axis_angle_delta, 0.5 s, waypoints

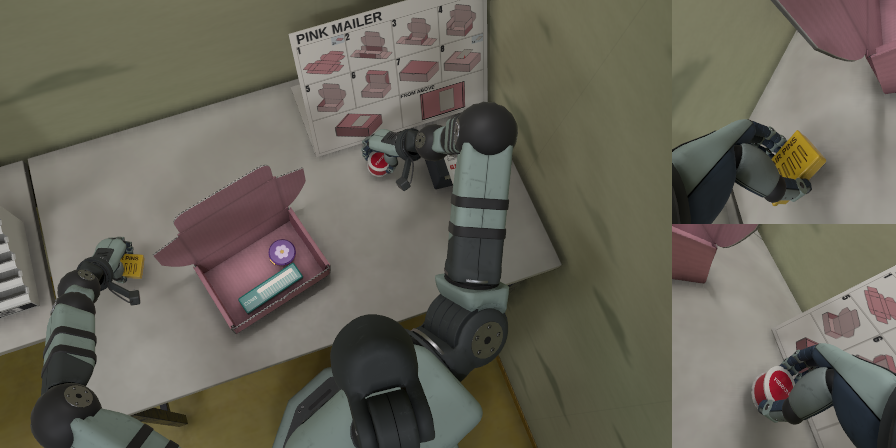R 454 -406 850, -2 8 -100, 98 18 0, 41, tips 12 12 105, 18 65 105, 3 66 105, -11 60 102. L 626 141 856, 0 0 -100, -71 70 0, 41, tips 13 -9 104, 17 -63 105, 3 -63 105, -11 -63 102. Base. Camera 75 55 2143, 24 -22 -95, -66 -75 0

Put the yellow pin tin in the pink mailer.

right position: -0.6 1.6 1.9; rotation: -0.29 0.95 0.13 0.1; gripper: 2.6; thumb: 0.0 1.5 -0.2; index: 0.0 -0.9 -0.1; middle: 0.0 -0.6 -0.1; ring: 0.0 -0.1 0.0
left position: -4.8 2.2 3.0; rotation: 0.01 -0.01 -1.00 13.5; gripper: 2.6; thumb: 0.0 -1.6 -0.2; index: 0.0 0.9 -0.2; middle: 0.0 0.5 -0.1; ring: 0.0 0.2 0.0
base: 0.0 0.0 0.0
